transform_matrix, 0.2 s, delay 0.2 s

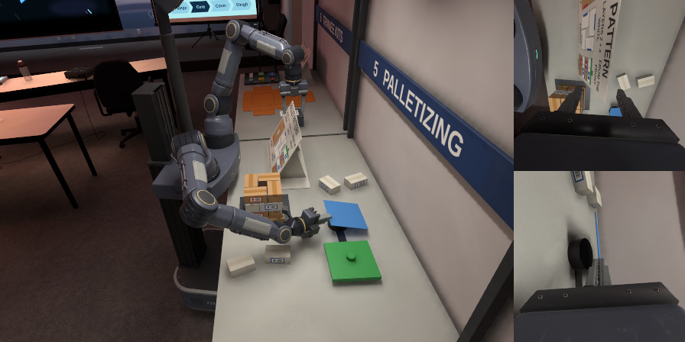R 588 -264 72, 76 62 -20, 23 4 97, 1. L 435 75 362, 0 0 -100, 98 18 0, 66. Base. Camera 530 -1178 919, -18 80 -57, 98 17 -7
right matrix: -0.611 0.226 0.758 0.588 0.784 0.042 0.619 -0.264 0.108 0.973 -0.203 0.072; gripper: 0.001
left matrix: -0.179 0.984 0.003 0.435 0.984 0.179 -0.001 0.075 -0.001 0.003 -1.000 0.362; gripper: 0.066
base: 0.000 0.000 0.000

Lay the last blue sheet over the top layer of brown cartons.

right matrix: -0.721 0.205 0.661 0.567 0.684 0.061 0.727 -0.262 0.109 0.977 -0.185 0.110; gripper: 0.000
left matrix: -0.179 0.984 0.003 0.435 0.984 0.179 -0.001 0.075 -0.002 0.003 -1.000 0.362
